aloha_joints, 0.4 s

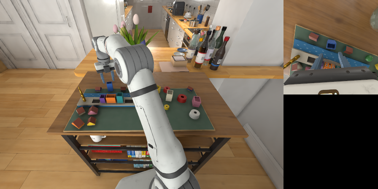R joints -16 35 69 0 76 4, 667 170 114, 0 1 -100, 19 -98 -1, 50. Torso joints 455. Base. Head -15 42. Camera 5 128 553, 72 -19 -67, -26 -97 0
[-0.272, 0.615, 1.198, 0.006, 1.329, 0.076, 0.46, 0.455, 0.000, 0.000, 0.000, -0.263, 0.732]

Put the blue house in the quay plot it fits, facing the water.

[-0.263, 0.691, 1.113, 0.001, 1.338, 0.326, 0.46, 0.455, 0.000, 0.000, 0.000, -0.263, 0.732]
